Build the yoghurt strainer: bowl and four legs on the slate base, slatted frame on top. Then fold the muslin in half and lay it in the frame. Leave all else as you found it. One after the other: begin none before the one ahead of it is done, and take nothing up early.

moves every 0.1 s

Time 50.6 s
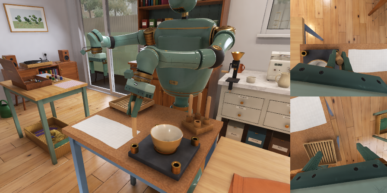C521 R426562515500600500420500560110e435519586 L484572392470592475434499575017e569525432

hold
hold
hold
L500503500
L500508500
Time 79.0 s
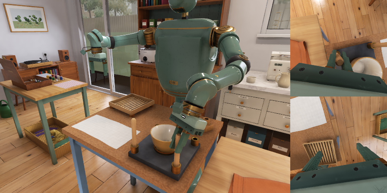C521 R426562515500600500420500560110e435519586 L521590365464591481451499587017e594534425

hold
hold
hold
hold
hold
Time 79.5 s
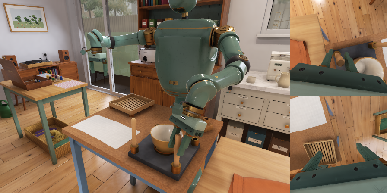C521 R426562515500600500420500560110e435519586 L521591365465592481451500587036e594534425

hold
L503495501
L505490503
L507483505
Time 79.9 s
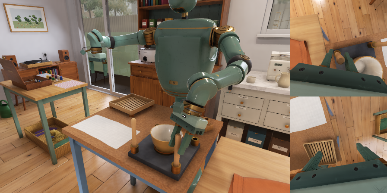C521 R426563515500600500420500560110e435519586 L522589366465592481451500587036e596533425

L508479505
L510474506e520489495
L511472509e523487495
L513472516500503500500
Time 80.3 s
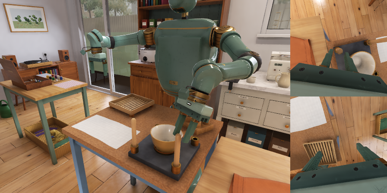C521 R426563515500600500420500560110e435519586 L526581368465592480451500587036e604530422

L514475523501506500500
L515481532501509500500
L516487540501512500500
L518491544501514500500
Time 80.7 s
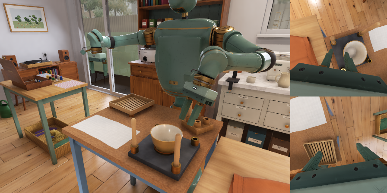C521 R426563515500600500420500560110e435519586 L532571381463592485462500592036e618527422

L519492545501515500500
L518493544501515500500
L518493543501514500500
L517495542501514500500
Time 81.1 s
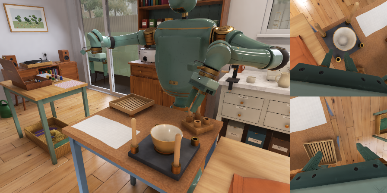C521 R426562515500600500420500560110e435519586 L540567399460591492481500598036e631526425

L517497542501515500500
L517499543501514499500
L517501545501512499500
L517502545501511500500
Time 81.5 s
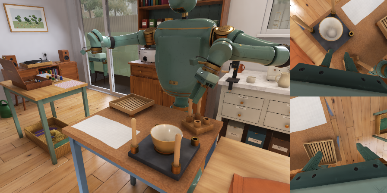C521 R426562515500600500420500560110e435519586 L548567416460592500500500600036e641524429

L517502545501512500500
L516503544501512500500
L514506544501511500500
L514507544501511500500
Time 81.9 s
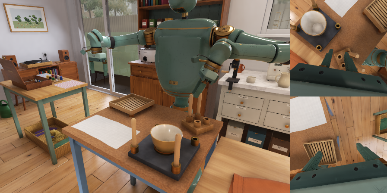C521 R426562515500600500420500560110e435519586 L555568434460592506516500599036e650522433

L513508543501511500500
L507515536501509499500
L500523526501506500500
L493528515501503500500
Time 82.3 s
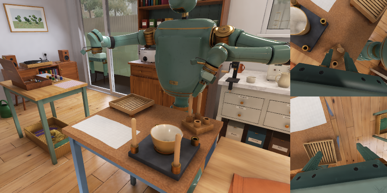C521 R426562515500600500420500560110e435519586 L558575449462592512528500596036e652523435

L490527507
L491524504
L493519504
L494515503
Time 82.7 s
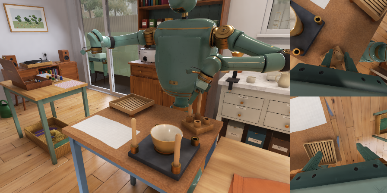C521 R426562515500600500420500560110e435519586 L555584451462592513529499596036e648530434

L495511502
L498506501
hold
hold
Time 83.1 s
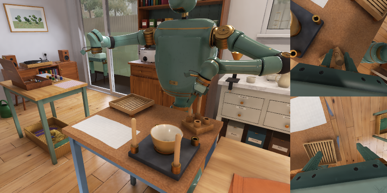C521 R426562515500600500420500560110e435519586 L553588452462592512529499596036e646533434

L500499500
hold
hold
hold
L500499500
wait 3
L500500500499500500464
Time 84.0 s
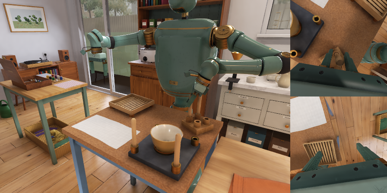C521 R426562515500600500420500560110e435519586 L553588452462592512529499596036e646533434

hold
hold
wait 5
L501500501
hold
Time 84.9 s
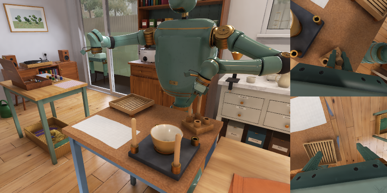C521 R426562515500600500420500560110e435519586 L553588452462592512529500596017e646533434

hold
hold
L501495500
L502489501
L502485500
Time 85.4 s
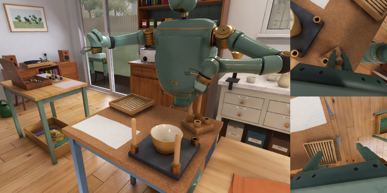C521 R426563515500600500420500560110e435519586 L553586452462592512529500596017e646532434

L501483500
L501480500
L500478499
L495477496
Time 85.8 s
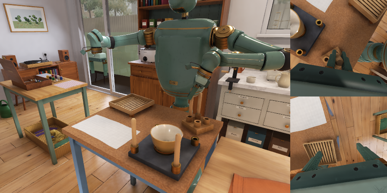C521 R426562515500600500420500560110e435519586 L554579452462592512529500596017e647528433

L488477492
L478485488
L469495485
L465501484
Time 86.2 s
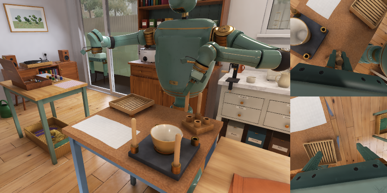C521 R426562515500600500420500560110e435519586 L547572448462592512529499596017e637529428

L466501485
L467501486
L468500486
L468500485
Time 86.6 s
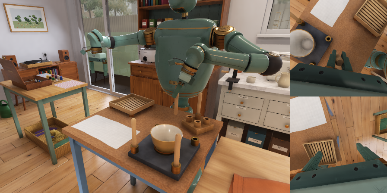C521 R426562515500600500420500560110e435519586 L533572442462592512529499596017e623532425

L469500484
L471500485
L472500486
L474501487
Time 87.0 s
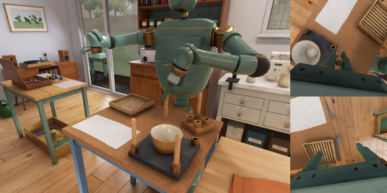C521 R426562515500600500420500560110e435519586 L520572436462592512529499596017e611533423

L477504489
L485510493
L492515497
L497515499
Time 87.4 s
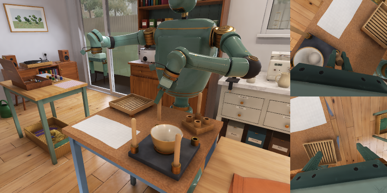C521 R426563515500600500420500560110e435519586 L511576432462592512529499596017e604535424

L500513500
L501511501
L501508500
hold
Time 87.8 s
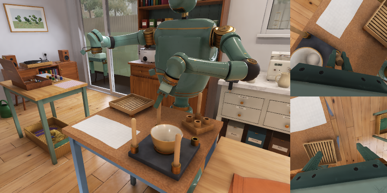C521 R426562515500600500420500560110e435519586 L511581432462592512529500596017e605538425

hold
hold
L500502501
L501504501
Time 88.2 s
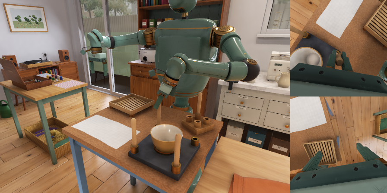C521 R426562515500600500420500560110e435519586 L511582432462592512529500596017e605538425

L501506501
L501507500
L500507501
L500507501
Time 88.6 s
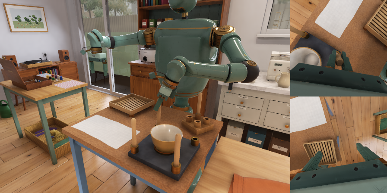C521 R426562515500600500420500560110e435519586 L511585432461591512529500596017e605540426

L501509500
L501509499
L501508499
L501507499
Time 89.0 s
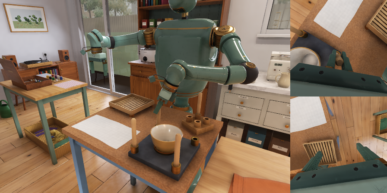C521 R426563515500600500420500560110e435519586 L511588432461591512529499596017e605542427

L501506500
L501506500
L501505500
L501505500
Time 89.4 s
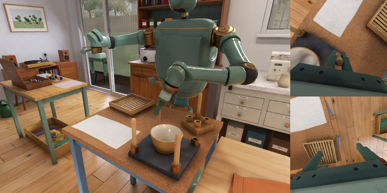C521 R426562515500600500420500560110e435519586 L511590432461591512529500596017e605543427

hold
hold
L501505500500500499519
hold
hold
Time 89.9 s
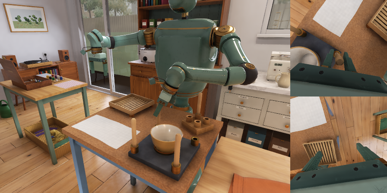C521 R426563515500600500420500560110e435519586 L511591432462592512529500596036e605543428

hold
hold
hold
hold
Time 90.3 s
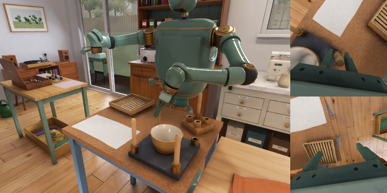C521 R426562515500600500420500560110e435519586 L511591432462592512529500596036e605543428

hold
hold
L503494500
L506489499
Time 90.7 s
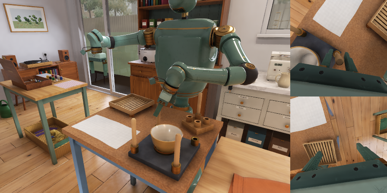C521 R426563515500600500420500560110e435519586 L512590432462592512529500596036e605543427

L508483498
L509479497
L510476497
L512474497
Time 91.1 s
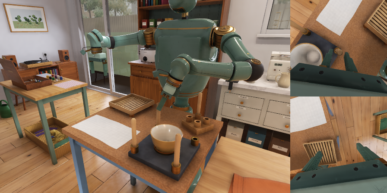C521 R426562515500600500420500560110e435519586 L515581431462592511529500596036e608538425

L519473499501502500500
L525474502501504500500
L531481507500508500500
L535488511500512500500
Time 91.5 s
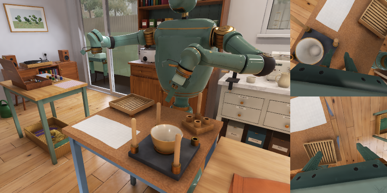C521 R426562515500600500420500560110e435519586 L527572432462592515536500593036e618532424

L538492512500514499500
L539492512501514499500
L539494513501514500500
L539496515500514500500
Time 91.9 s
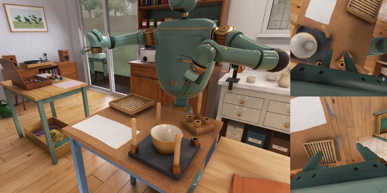C521 R426563515500600500420500560110e435519586 L543569437466591522554500584036e632528426

L539500518500514499500
L538502520501514499500
L537504521501513500500
L535505521501512500500
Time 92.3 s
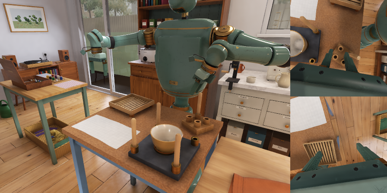C521 R426563515500600500420500560110e435519586 L559569445471592527569500573036e645524431

L534507522500513499500
L531509522500513499500
L524514522501510500500
L516520521501507500500
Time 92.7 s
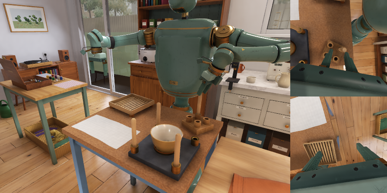C521 R426562515500600500420500560110e435519586 L570574454475592532579500561036e655521437

L506523517500504500500
L498524513
L494523509
L494520507
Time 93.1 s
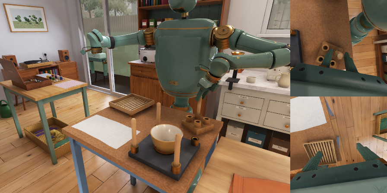C521 R426562515500600500420500560110e435519586 L570583458476592533581500559036e655525437

L495515505
L497510504
L498505503
hold
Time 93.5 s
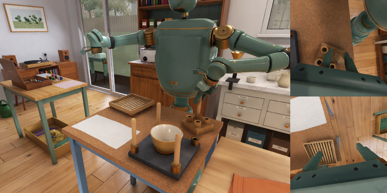C521 R426562515500600500420500560110e435519586 L568588460476592532581500559036e653528437

hold
L501500500
L501500500500500500464
hold
hold
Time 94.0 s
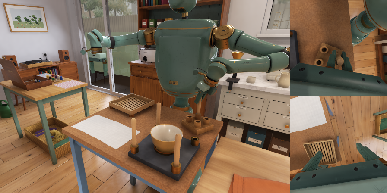C521 R426562515500600500420500560110e435519586 L568588460476592533581500559017e653528437

hold
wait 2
L500494500
L501488500
L501483499
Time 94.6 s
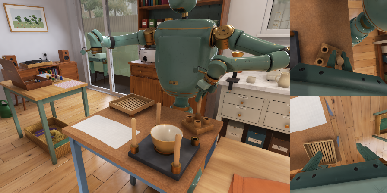C521 R426562515500600500420500560110e435519586 L569585460476592532580500559017e653527437

L501481499
L500477499
L499475499
L497476494500499499500
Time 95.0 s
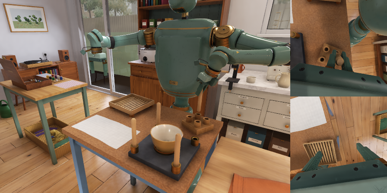C521 R426562515500600500420500560110e435519586 L569575459476592532580500559017e654523436

L494479487500497499500
L490488477501493500500
L488497469500489501500
L487499465500487500500
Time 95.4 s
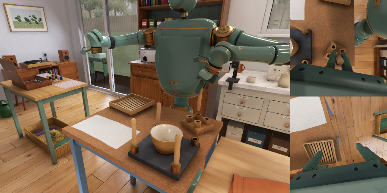C521 R426562515500600500420500560110e435519586 L565571451474592531575499567017e652523434

L487497463500487500500
L488497464499487500500
L489498465499487500500
L489500465499487500500
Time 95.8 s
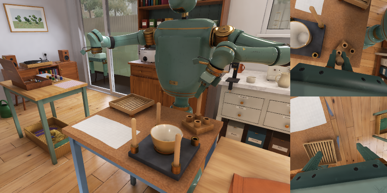C521 R426562515500600500420500560110e435519586 L558570434468592524559499581017e648524432

L488501465500487500500
L488502464499487500500
L489503465499487501500
L489502465499487501500
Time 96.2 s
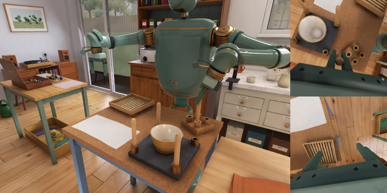C521 R426563515500600500420500560110e435519586 L553572419464592518543499590017e643526430

L489501466499487500500
L491501470499488500500
L493504476500490500500
L496510483500494500500
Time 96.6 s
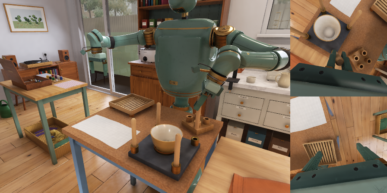C521 R426563515500600500420500560110e435519586 L549572408462592513529499596017e638527428

L497515490
L498517496
L500516499
L500513500
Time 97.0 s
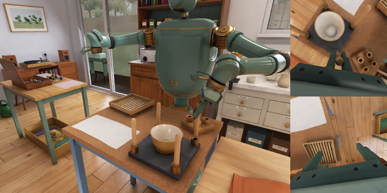C521 R426562515500600500420500560110e435519586 L548580405462592512527499596017e636530428

L501509501
L500504500
L500501500
hold
hold
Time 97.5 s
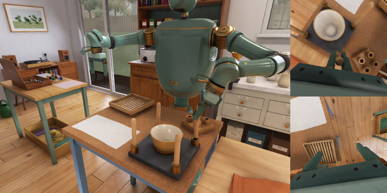C521 R426562515500600500420500560110e435519586 L548582405462592512527499596017e636531428

L500501500
L499502500
L499503500
L499504500
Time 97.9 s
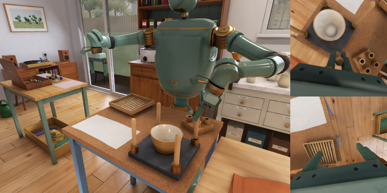C521 R426562515500600500420500560110e435519586 L548583405462592512527499596017e635532428

L499505500
L500506500
L501506500
L500507500
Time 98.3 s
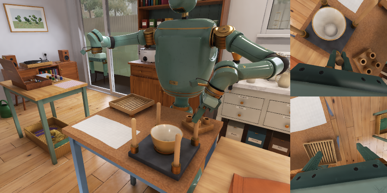C521 R426562515500600500420500560110e435519586 L548585405462592512527499596017e635533428

L500508499
L499507498
L499506499
L499506499
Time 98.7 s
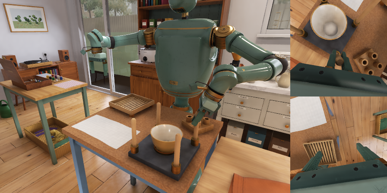C521 R426562515500600500420500560110e435519586 L548588405462592513527498596017e634534429

L499507499
L500506499
L500505500
L500504500
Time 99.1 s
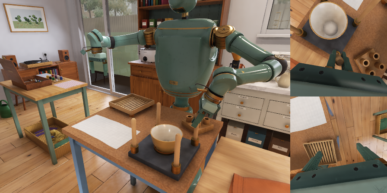C521 R426562515500600500420500560110e435519586 L548590405462592512527498596017e634535429

hold
hold
L500504499499500501519
hold
hold
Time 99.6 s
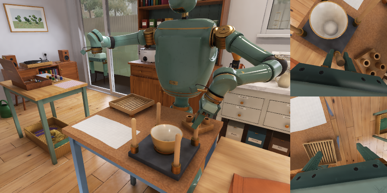C521 R426563515500600500420500560110e435519586 L548591405462592512527499596037e634535429

hold
L500499501500500500500
hold
hold
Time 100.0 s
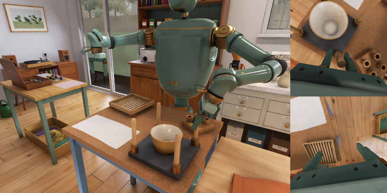C521 R426562515500600500420500560110e435519586 L548591405462592512527499596036e634536429

hold
hold
hold
R500500500500500500460 L503495500
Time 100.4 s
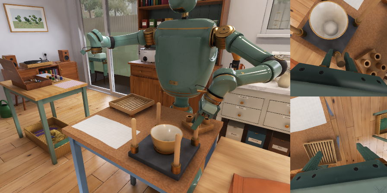C521 R426562515500600500420500560110e435519586 L548591405462592512527499596036e634536429

R500500500500500500460 L506490500
R501499500500500500460 L507484499
R501499501500500500466 L508480498
L510475497
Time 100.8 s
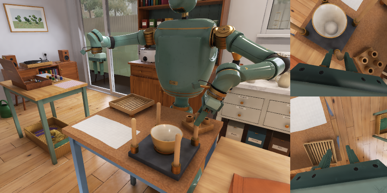C521 R426562515500600500420500560036e435519586 L551585404462592511527499596036e637532429

L512471499
L511470504500498499500
L507472511500496498500
L497479522500492497500
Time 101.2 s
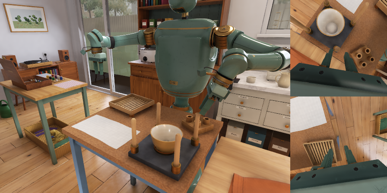C521 R426562515500600500420500560036e435519586 L555574406462592510524500597036e642526429

L488486532500488495500
R502503501499500501500 L482490538500486494500
R504506502 L480491540501486495500
R506509504498501501500 L481491540501486495500
